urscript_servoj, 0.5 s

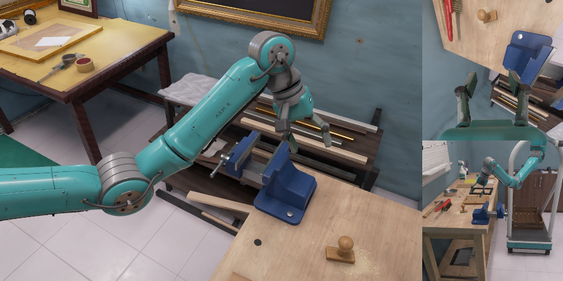R joints 33 61 67 -21 -107 -55, 946 -518 210, 8 -47 -88, -19 86 -48, 64. Camera 390 -607 688, 63 40 -66, 52 -85 -2
servoj([0.5785, 1.0709, 1.1741, -0.3727, -1.8637, -0.9677])
rq_move(85)

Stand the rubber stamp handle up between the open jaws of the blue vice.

servoj([0.6922, 1.0913, 0.9677, -0.4306, -1.8103, -1.1457])
